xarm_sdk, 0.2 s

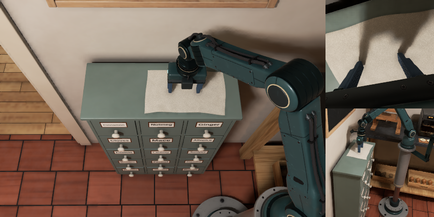R 474 -83 958, 0 0 -100, -71 -70 0, 80. Camera 206 302 1792, 29 -31 -91, -71 -70 1
arm.set_servo_cartesian([474.2, -83.1, 957.8, -179.9, 0.0, -45.6])
arm.set_gripper_position(620)

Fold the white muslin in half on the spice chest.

arm.set_servo_cartesian([473.6, -82.6, 955.3, -179.9, 0.0, -45.6])
